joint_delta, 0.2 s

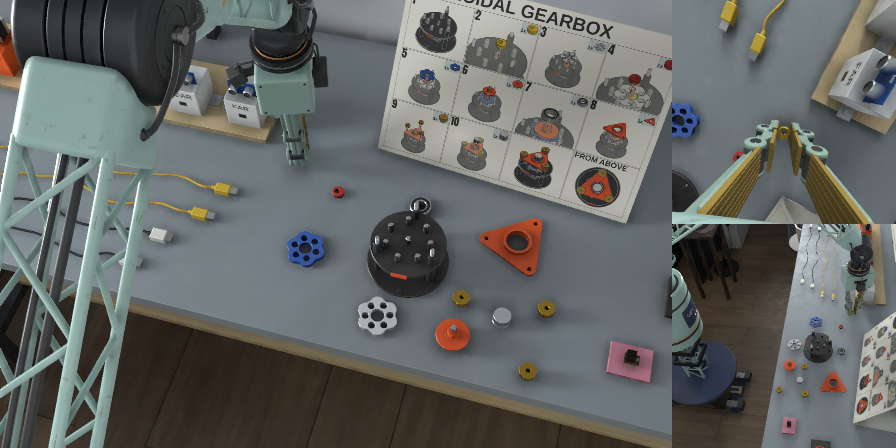R joints -2 54 83 0 43 75, 937 39 35, 1 0 -100, 95 31 1, 19. Torso joints 165. Camera 158 -328 1204, 48 19 -86, 29 -96 -6

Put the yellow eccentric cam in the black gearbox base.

R511470518500512514481
